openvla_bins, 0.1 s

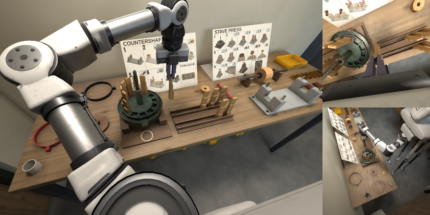R 39 -129 559, 1 65 76, 99 -10 7, 7. Base. Camera 1417, 0 -65 -76

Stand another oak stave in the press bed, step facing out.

114 124 129 128 112 109 0 128 128 128
